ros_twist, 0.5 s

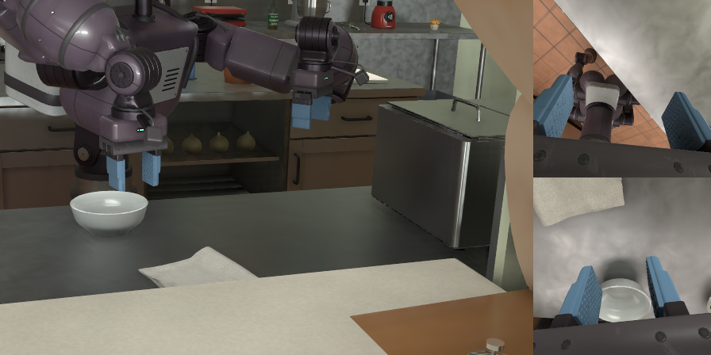R 486 -540 148, -1 1 -100, -48 -88 -1, 48. L 586 -36 174, 0 0 -100, 0 -100 0, 94. Camera 1205 -1596 521, -40 87 -28, 90 43 4

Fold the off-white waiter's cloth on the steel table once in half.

finished: true
